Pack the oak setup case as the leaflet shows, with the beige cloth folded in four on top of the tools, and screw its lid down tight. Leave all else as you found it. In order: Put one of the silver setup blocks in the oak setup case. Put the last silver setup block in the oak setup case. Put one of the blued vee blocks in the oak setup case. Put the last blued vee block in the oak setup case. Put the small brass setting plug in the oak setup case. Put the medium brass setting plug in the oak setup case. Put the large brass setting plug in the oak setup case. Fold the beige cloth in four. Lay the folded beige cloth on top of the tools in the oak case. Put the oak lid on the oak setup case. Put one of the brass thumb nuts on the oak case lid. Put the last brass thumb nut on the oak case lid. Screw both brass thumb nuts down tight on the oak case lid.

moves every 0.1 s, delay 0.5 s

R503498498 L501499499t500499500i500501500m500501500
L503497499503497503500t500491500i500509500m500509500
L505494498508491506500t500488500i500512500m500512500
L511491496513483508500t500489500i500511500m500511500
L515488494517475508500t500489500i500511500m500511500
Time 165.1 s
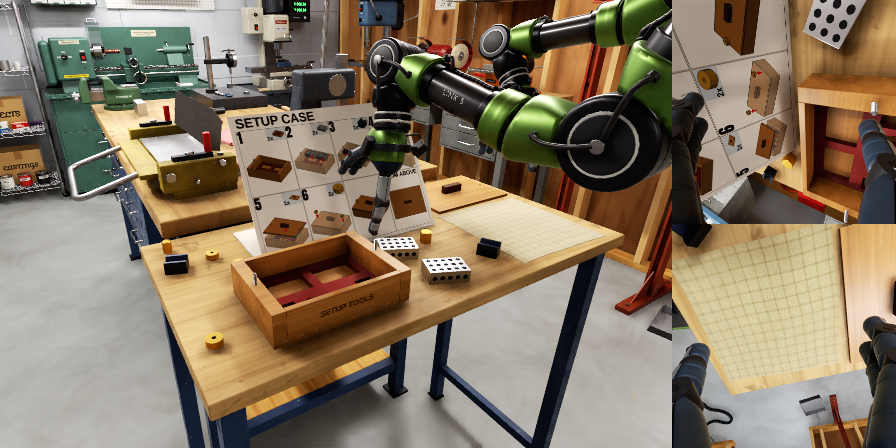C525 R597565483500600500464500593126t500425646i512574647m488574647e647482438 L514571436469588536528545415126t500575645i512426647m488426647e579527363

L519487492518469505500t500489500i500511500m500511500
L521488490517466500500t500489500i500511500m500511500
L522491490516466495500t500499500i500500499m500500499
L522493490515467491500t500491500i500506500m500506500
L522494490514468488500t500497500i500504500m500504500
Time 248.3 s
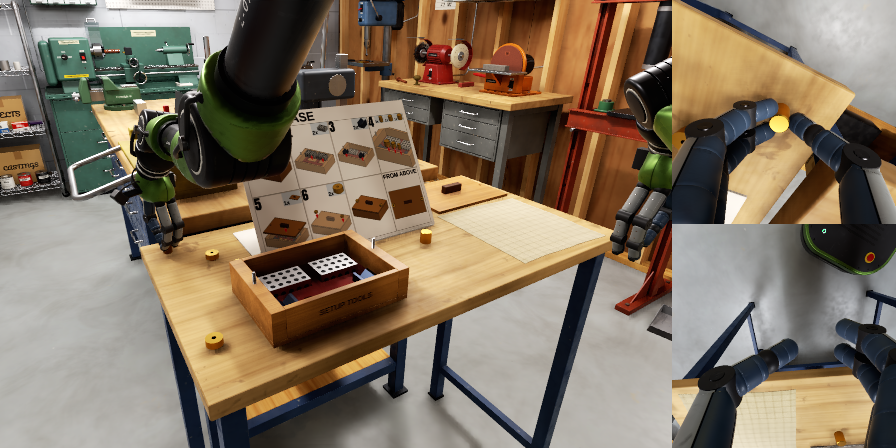C525 R620573395500600500414500449031t500503639i512551647m488551647e621553309 L415598446503600498423504563008t500512647i512487648m488486648e474527365

hold
hold
L501489499t500496498i500505497m500506497
L503478498t500494498i500507496m500508496
L509463492500501499500t500492496i500508495m500509495
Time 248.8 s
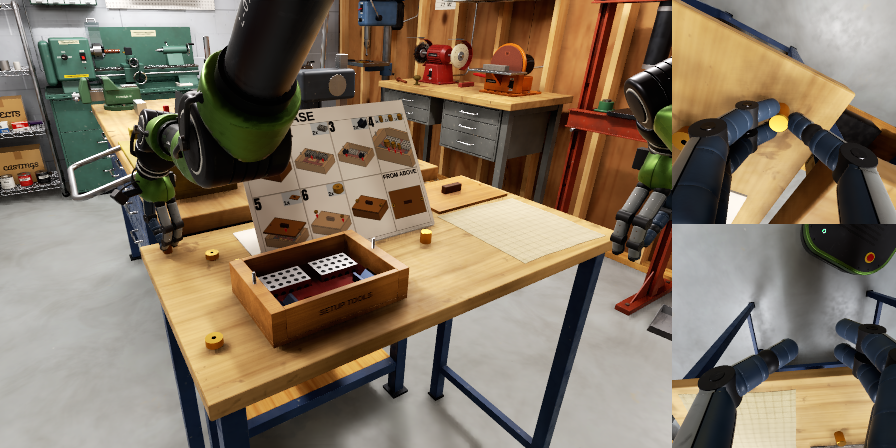C525 R620573395500600500414500449031t500503639i512551647m488551647e621553309 L415598446503600498423504563005t500510646i512488648m488487648e474526365

L519454482499503499500t500488494i500511494m500512494
L531453469498505498500t500484493i500513494m500514494
L542459459498507498500t500481491i500515494m500516493
L551472453497507497500
L556483451497507497500
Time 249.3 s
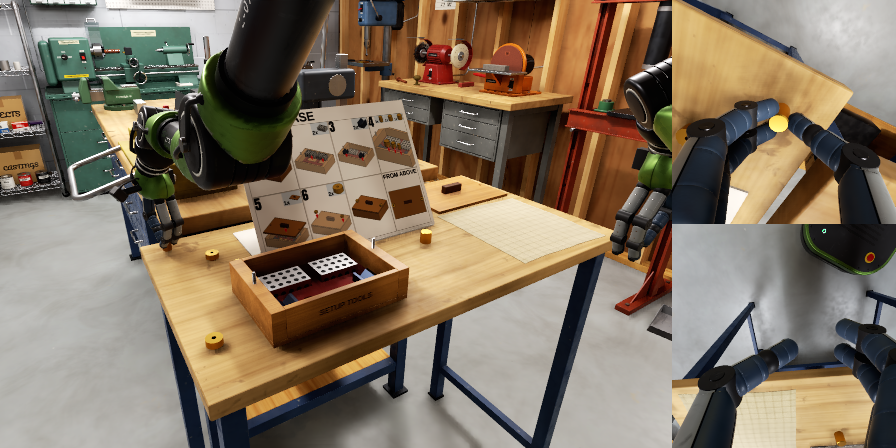C525 R620573395500600500414500449031t500503639i512551647m488551647e621553309 L415594446503600498422504563007t500512646i512487647m488487648e475528364

L559491452497507497500t500496499i500504500m500504500
L561495454497507497500t500493498i500506500m500506499
L565496458497507497500t500490498i500508500m500509499
L569498464497508497500t500486496i500512498m500513497
L572499472497508497500t500483494i500514496m500516495
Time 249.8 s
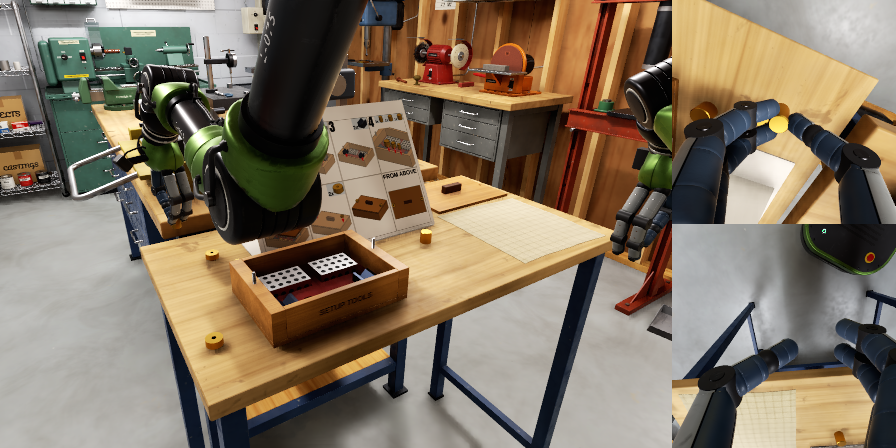C525 R620573395500600500414500449031t500503639i512551647m488551647e621553309 L428579434505600496427506568006t500511645i512488646m488488647e484539352

L574501479496507497500t500481490i500515493m500517492
L575501486496507497500
L577501491497507497500
L577502494497507497500t500496497i500503497m500504497
L576505495497507497500t500494496i500504496m500506496
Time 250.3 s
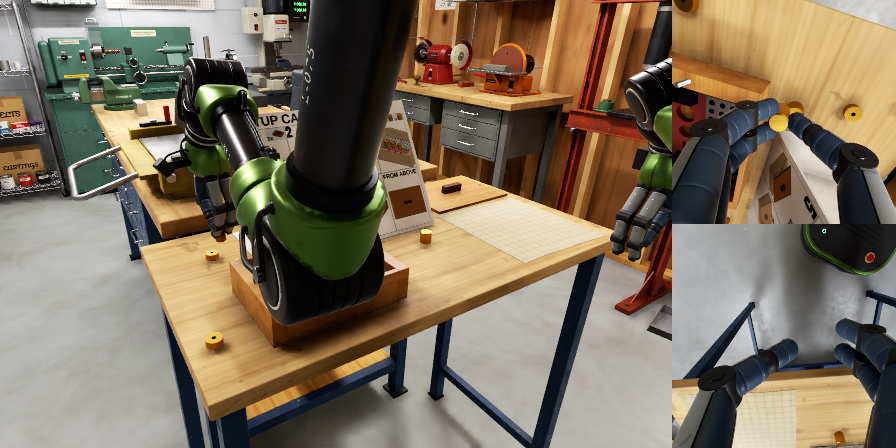C525 R620573395500600500414500449031t500503639i512551647m488551647e621553309 L457576413508599491436512576006t500511647i512488649m488487649e501550330

L565513496498506498500t500491495i500505496m500508495
L551521497498504498500t500488494i500509495m500511494
L531526498t500485494i500512495m500514494
L515525499t500483493i500515495m500516494
L505517499500501499500
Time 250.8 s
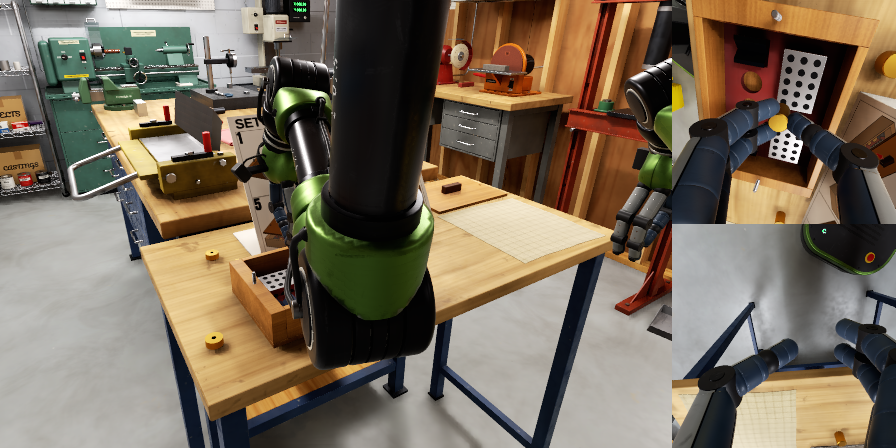C525 R620573395500600500414500449031t500503639i512551647m488551647e621553309 L490577408510599486445517582007t500511646i512487648m488487648e508552322

L501508499
hold
hold
hold
hold
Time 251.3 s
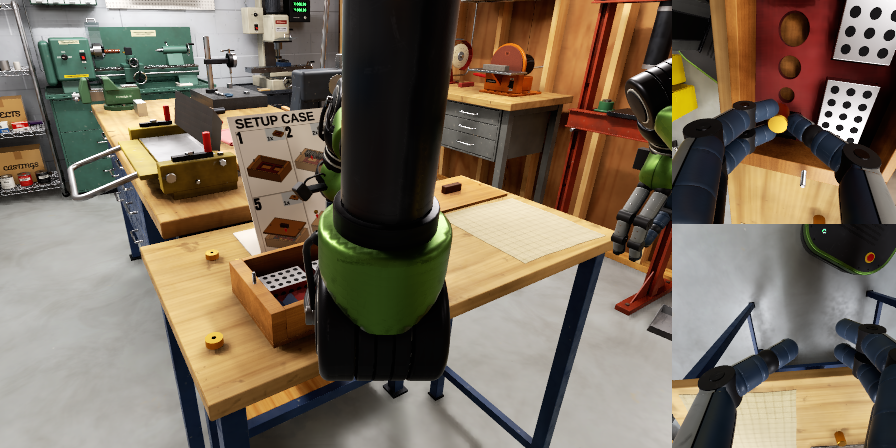C525 R620573395500600500414500449031t500503639i512551647m488551647e621553309 L506585406510598483449520584006t500510645i512487647m488487647e510552319

hold
L499500499
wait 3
L499504498499500500500
L498510496498500500500
L498514496
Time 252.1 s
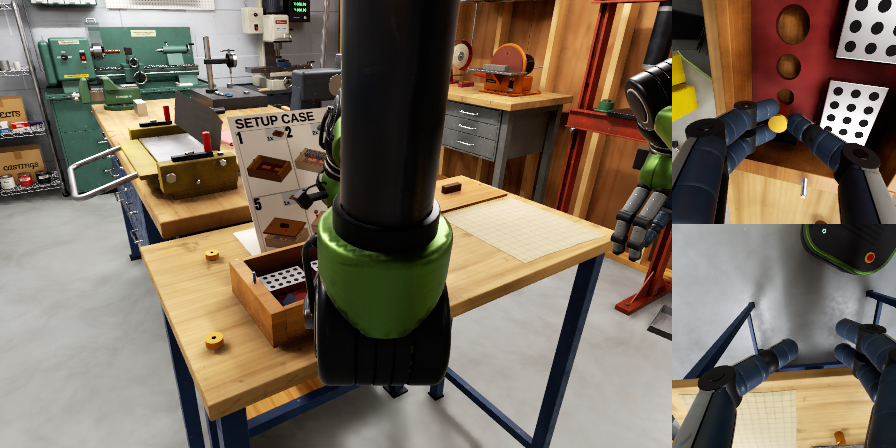C525 R620573395500600500414500449031t500503639i512551647m488551647e621553309 L507587406511598483450520584006t500510645i512487647m488487647e510553318

L498514496
L499509498499500500500
hold
hold
hold
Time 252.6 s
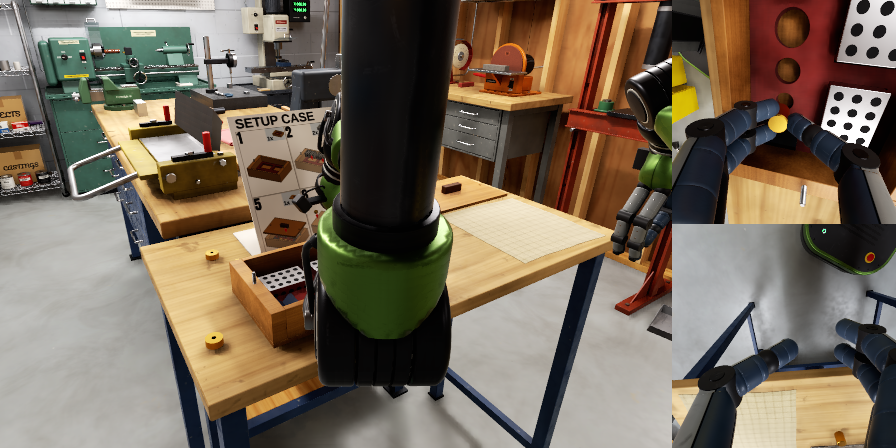C525 R620573395500600500414500449031t500503639i512551647m488551647e621553309 L506590406511598481450522584006t500510645i512487647m488487647e510553318

hold
L500500499500499499500
L500502500500499498500
L500504500
L500505500500500499500
L500504500501500500500
L500503499502500501500
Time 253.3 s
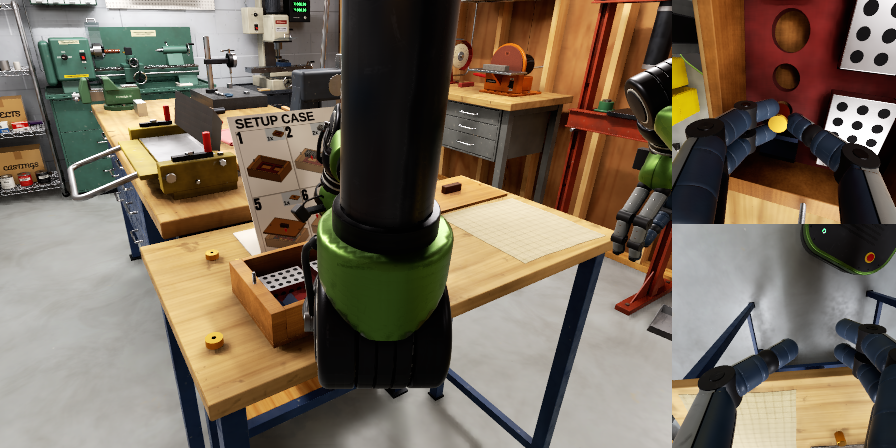C525 R620573395500600500414500449031t500503639i512551647m488551647e621553309 L506592405511597480450522583006t500510645i512487647m488487647e510553317

L500502499503500502500
L500503498504500502500
hold
hold
hold
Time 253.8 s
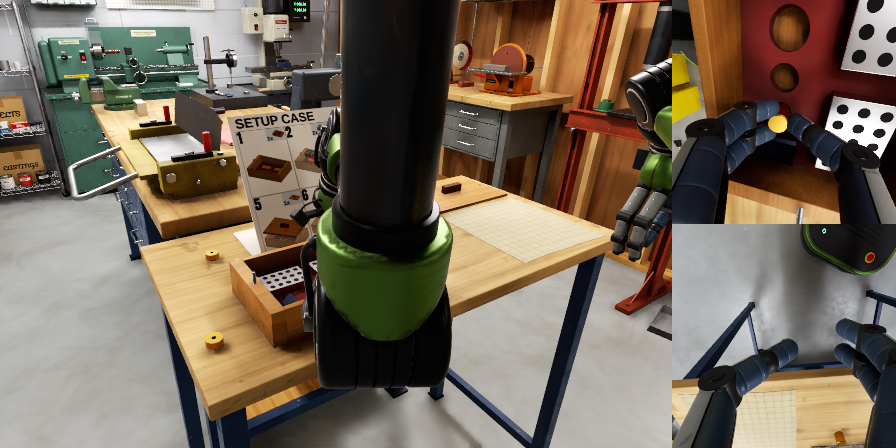C525 R620573395500600500414500449031t500503639i512551647m488551647e621553309 L506594406513597480449523583006t500510645i512487647m488487647e509553317

hold
Lt500511500i500492500m500492500
Lt500512499i500490500m500490500
Lt500510498i500491499m500491499
Lt500507499i500493500m500493500
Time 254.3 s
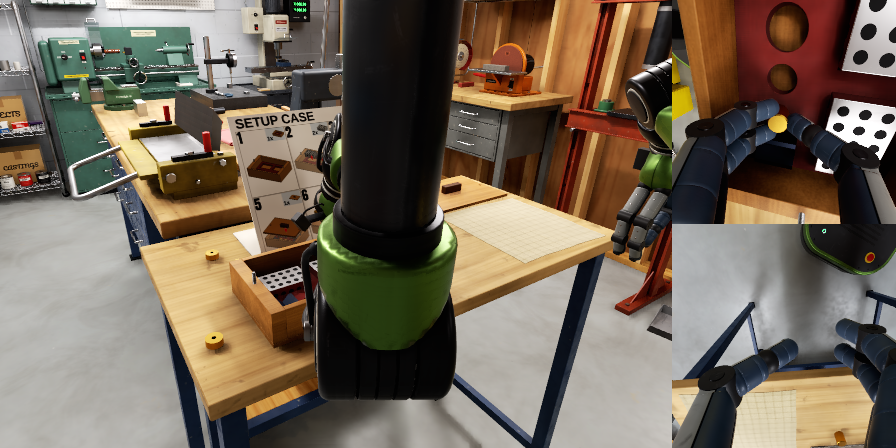C525 R620573395500600500414500449031t500503639i512551647m488551647e621553309 L506595406511598484449519584006t500510645i512487647m488487647e510553315

Lt500499501i500501500m500501500
Lt500496503i500503501m500503501
Lt500494503i500504500m500504500
hold
Lm500502500
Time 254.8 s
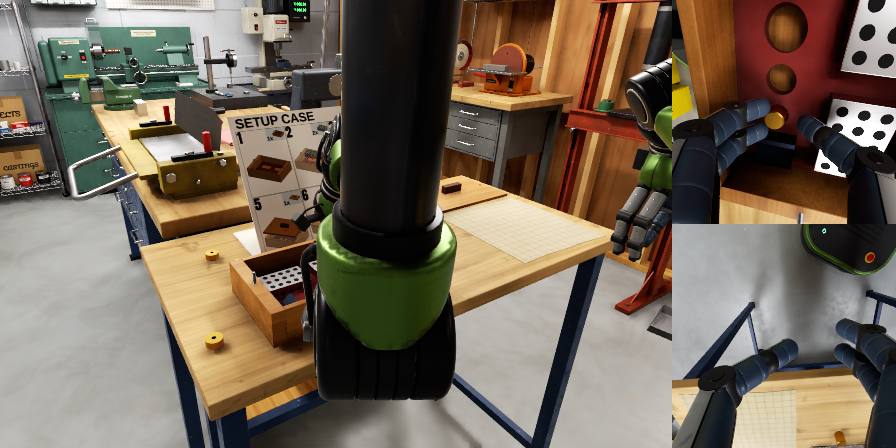C525 R620573395500600500414500449031t500503639i512551647m488551647e621553309 L505595406511598484449519584025t500520644i512478647m488478646e510553315

hold
hold
hold
hold
L501495499
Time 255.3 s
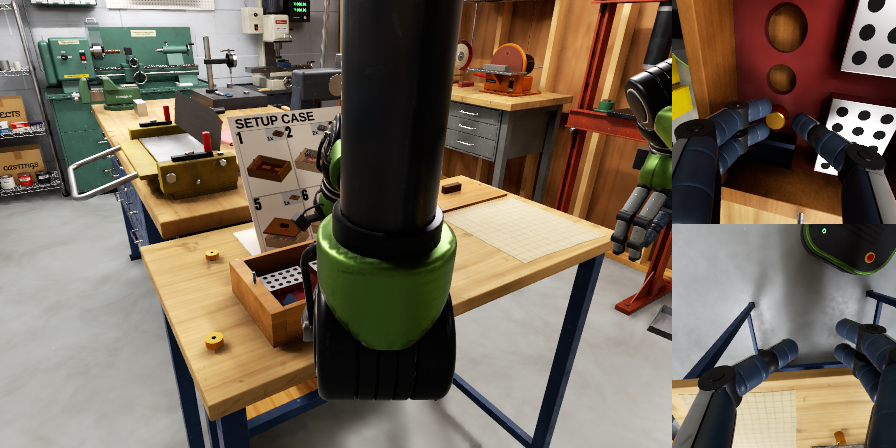C525 R620573395500600500414500449031t500503639i512551647m488551647e621553309 L505595406511598484449519584017t500515647i512481647m488481647e510553315

L501490499m500501499
L500486500
L500487499m500500499
L500491499i500499500m500499500
L500495499
hold
Lm500499500
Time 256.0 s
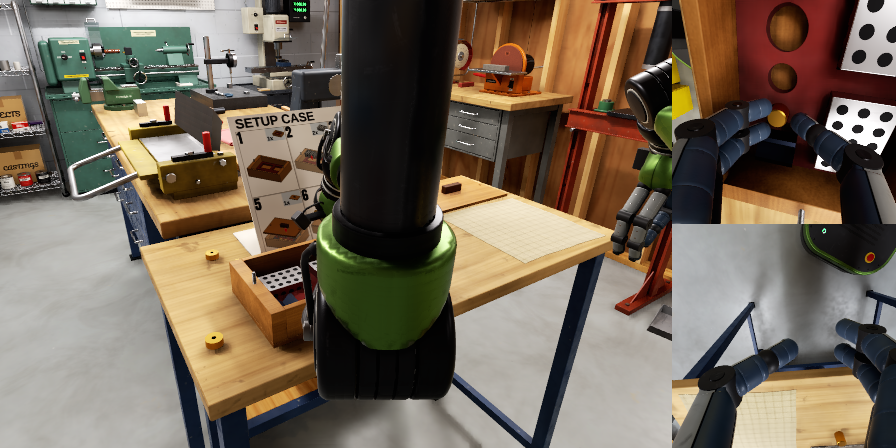C525 R620573395500600500414500449031t500503639i512551647m488551647e621553309 L506594406511598484449519584016t500514647i512481647m488482647e510553315

hold
L500498499
L500490499
L502481501
L508470509501500501500
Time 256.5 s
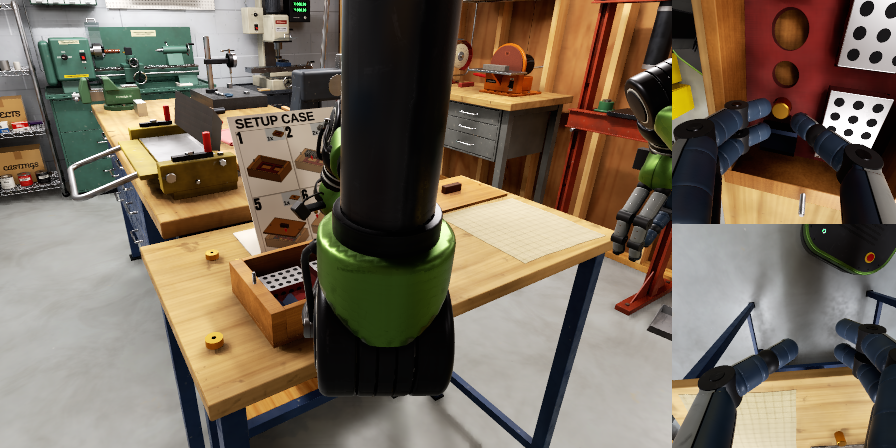C525 R620573395500600500414500449031t500503639i512551647m488551647e621553309 L506591406511598484449519584016t500514647i512481647m488481646e510553316

L517465519
L528470532502499502500
L537479542503498503500
L543489549503498503500
L545494552504498503500
L545498553504498502500
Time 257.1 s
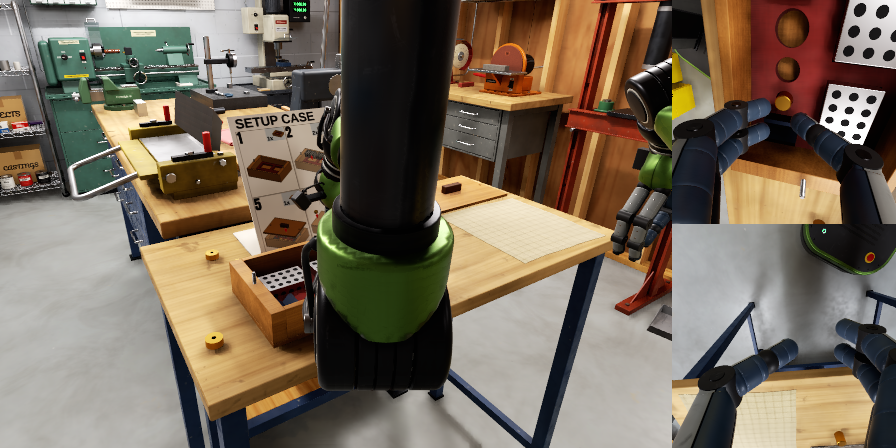C525 R620573395500600500414500449031t500503639i512551647m488551647e621553309 L507584407510598485449518584017t500514647i512480647m488481646e510552320

L546499553504498502500
L546501553504497502500
L545502553505498503500
L542505549504498503500
L537507543504498502500
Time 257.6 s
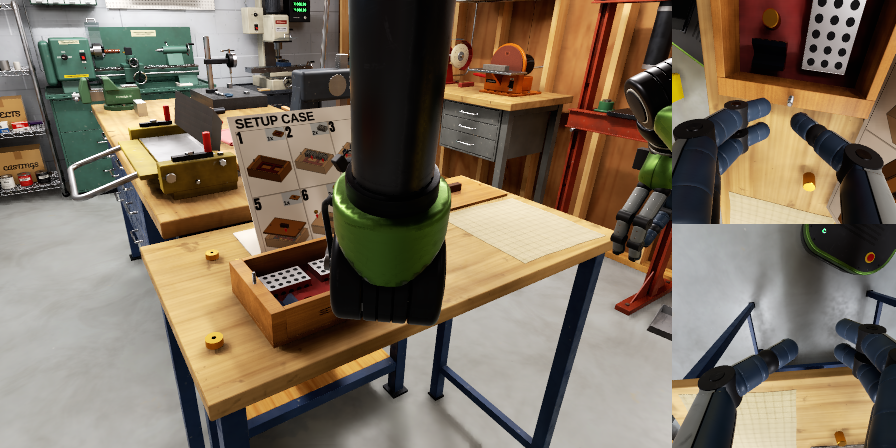C525 R620573395500600500414500449031t500503639i512551647m488551647e621553309 L522577425507599489446513583017t500514647i512480647m488481646e514549336

L528508533503498501500
L519508523503499501500
L509505512
hold
hold
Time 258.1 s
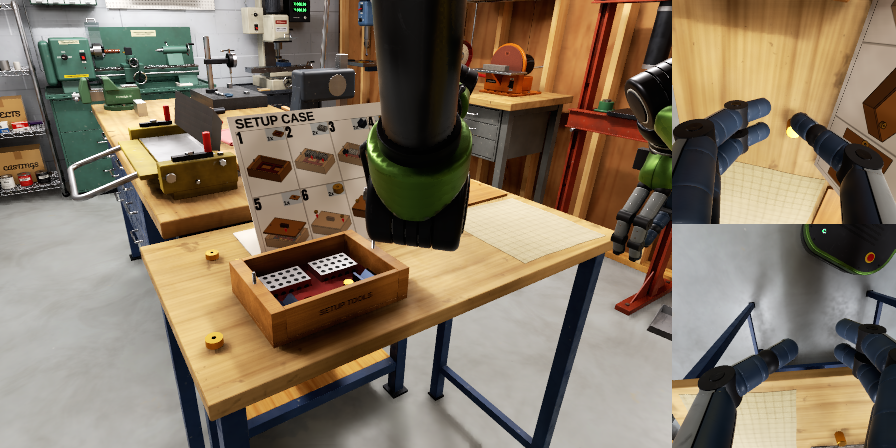C525 R620573395500600500414500449031t500503639i512551647m488551647e621553309 L543578450503600494443506582017t500514647i512480647m488481646e526537359

L500499499
hold
Lt500505500i500493500m500493500
Lt500506499
hold
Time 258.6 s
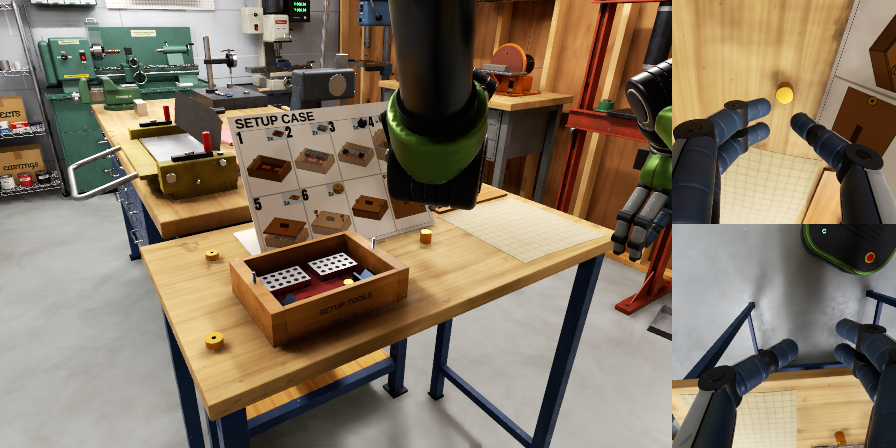C525 R620573395500600500414500449031t500503639i512551647m488551647e621553309 L550581458501600497442504581017t500514647i512480647m488481646e530533364

hold
hold
hold
hold
hold
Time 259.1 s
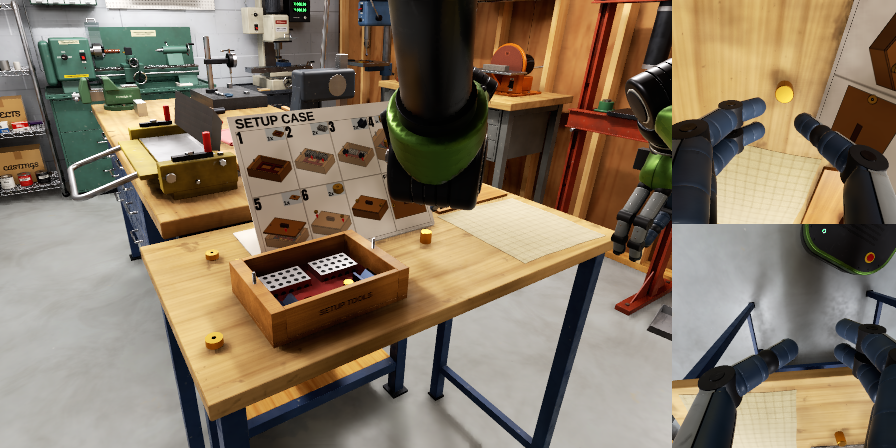C525 R620573395500600500414500449031t500503639i512551647m488551647e621553309 L550581458502600497442503581027t500519646i512475647m488475646e530533364

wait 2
L499507500
L498515501
L497524501501499500500
L496529501
L497529500
L498527500500500499500
L499522500
L499518500
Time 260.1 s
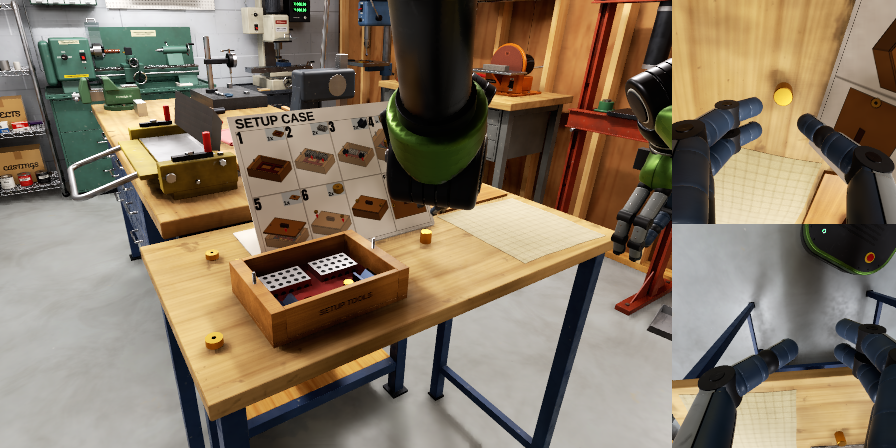C525 R620573395500600500414500449031t500503639i512551647m488551647e621553309 L550585458502600497442503581029t500520646i512474647m488474646e530533364

L499511500
L499505499
hold
hold
hold
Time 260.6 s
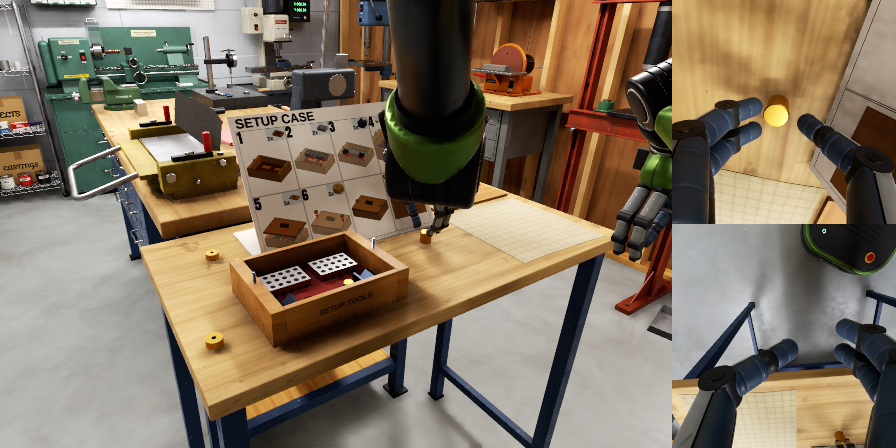C525 R620573395500600500414500449031t500503639i512551647m488551647e621553309 L549597459502600497441504581029t500520646i512474647m488474646e529533365

Lt500490499i500509499m500508500
Lt500489499i500510499m500510500
Lt500490500
Li500507500
Lt500492499i500511499m500508499
Lt500488497i500513498m500512498
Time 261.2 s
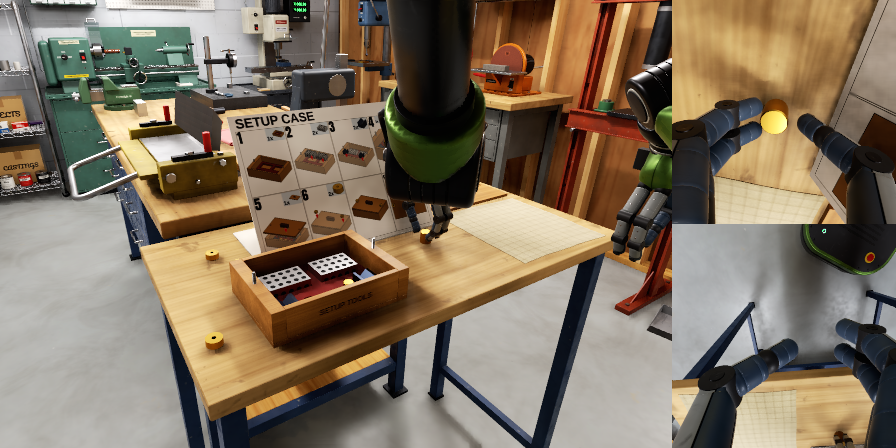C525 R620573395500600500414500449031t500503639i512551647m488551647e621553309 L549598459502600497441503581027t500519646i512475647m488475646e529533365

Lt500485496i500515497m500514497
Lt500482493i500517494m500516495
Lt500480490m500518493
Lt500479489i500516494
hold
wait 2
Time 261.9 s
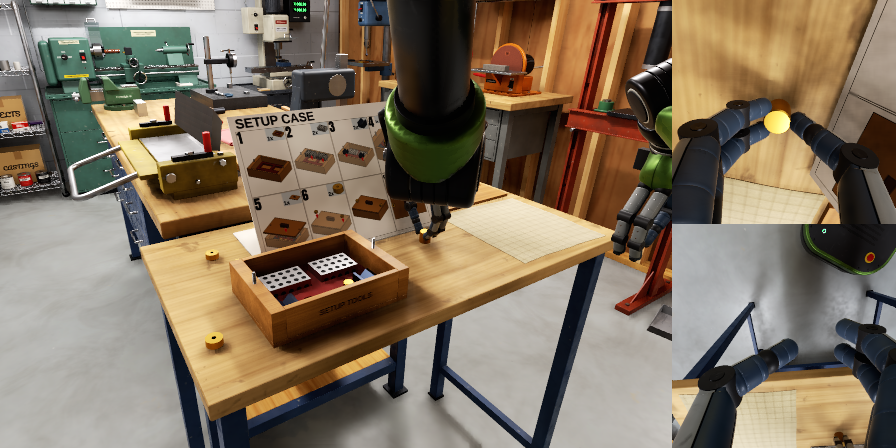C525 R620573395500600500414500449031t500503639i512551647m488551647e621553309 L549598459502600497441503581013t500512647i512481648m488481648e529533365

L499490499
L498477498
L493458493
L486446485499501499500
L475445473498502499500
L465452462497502498500
L456466451497502498500
L451479444497502498500
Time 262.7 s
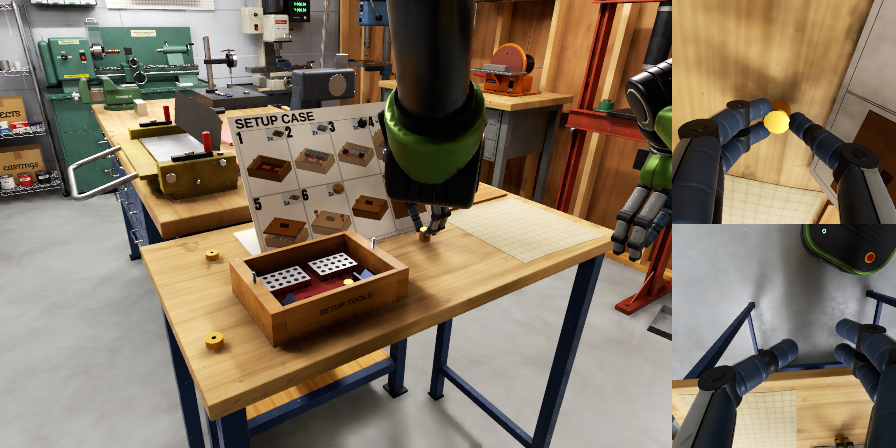C525 R620573395500600500414500449031t500503639i512551647m488551647e621553309 L549594459502600497441503581013t500512647i512481648m488481648e529534364

L448490440497502499500
L448496438497502499500
L447500437496502499500
L447502437496502498500
L448507438496502498500
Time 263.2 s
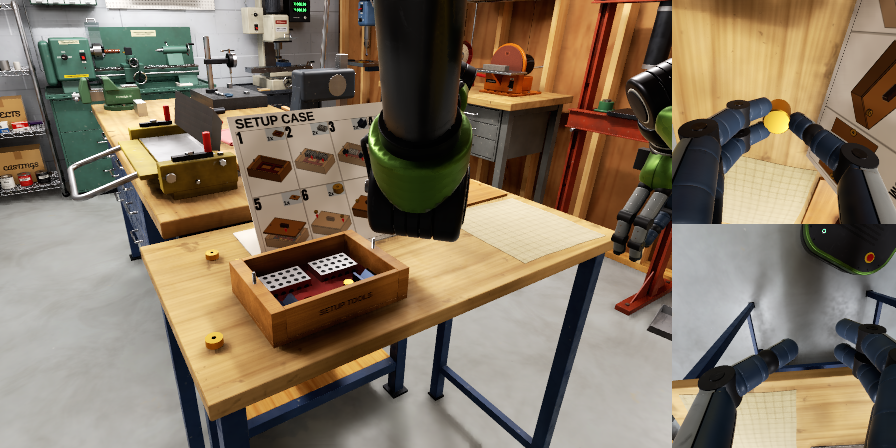C525 R620573395500600500414500449031t500503639i512551647m488551647e621553309 L538575448504600496443506582013t500512647i512481648m488481648e523541355

L452514441497502499500
L460525451497502499500
L470534463
L483535478
L493530490
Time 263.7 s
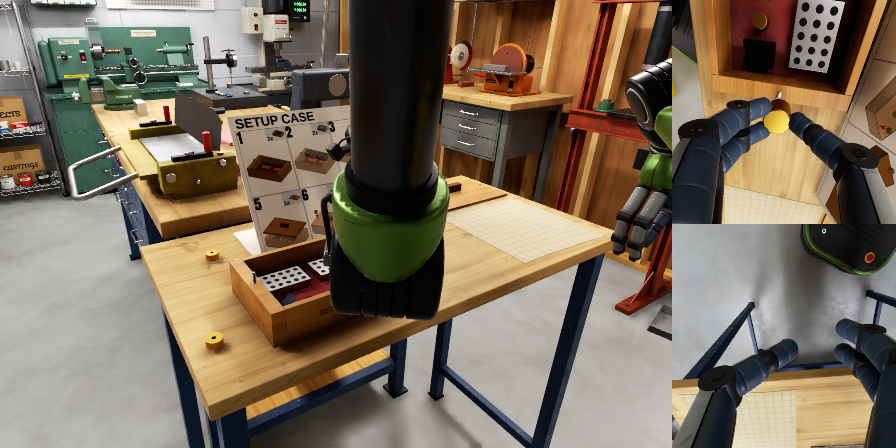C525 R620573395500600500414500449031t500503639i512551647m488551647e621553309 L512573419507599491446511583013t500512647i512481648m488481648e511551329

L499518497
hold
hold
hold
hold
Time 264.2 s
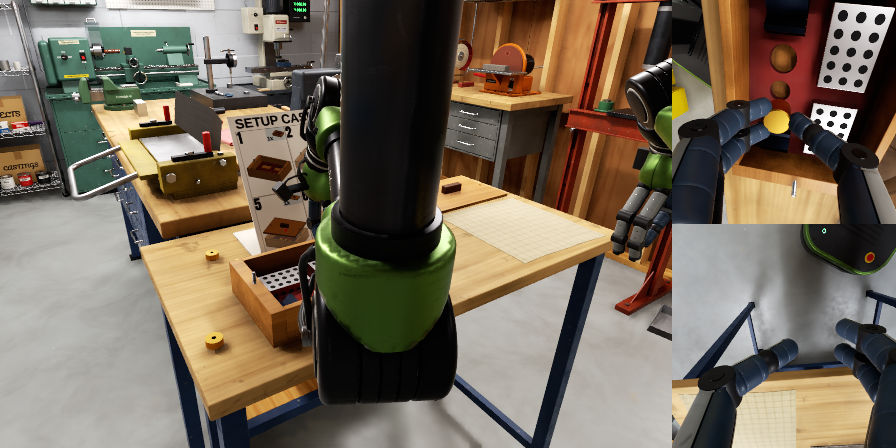C525 R620573395500600500414500449031t500503639i512551647m488551647e621553309 L498585402508599488448515584013t500512647i512481648m488481648e509553312

L502503498499501500500
L504506498499501499500
L504509498
L502509498499500499500
L501506498
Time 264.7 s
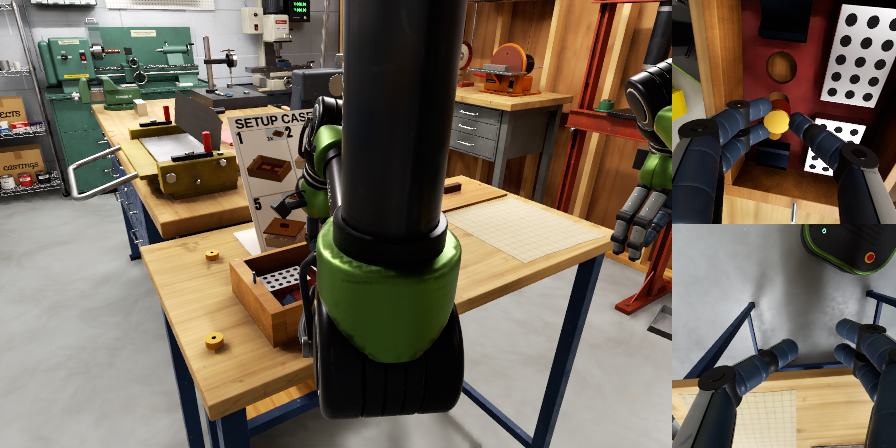C525 R620573395500600500414500449031t500503639i512551647m488551647e621553309 L498588402508599488448515584013t500512647i512481648m488481648e510553311

hold
hold
hold
hold
L500500499501499500500
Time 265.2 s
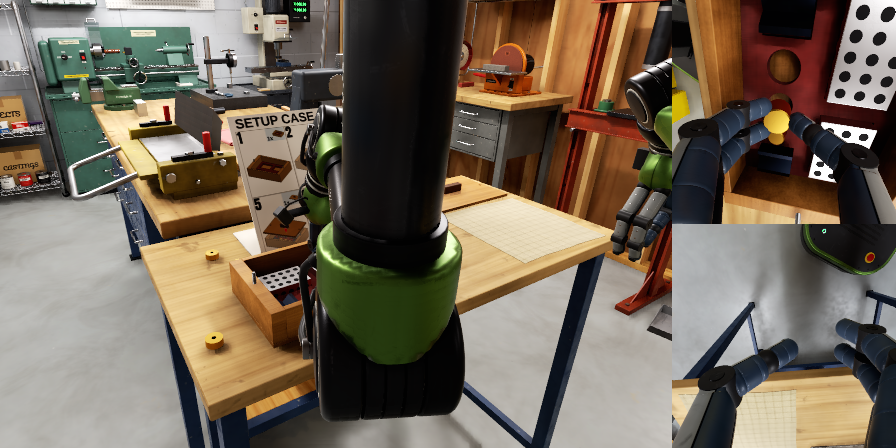C525 R620573395500600500414500449031t500503639i512551647m488551647e621553309 L499592402509599486449516584013t500512647i512481648m488481648e510553311

L499501498
L499503498501499499500
L500504499
L500504499
L500503500501500501500
L500502499502500502500
L501502499503500502500
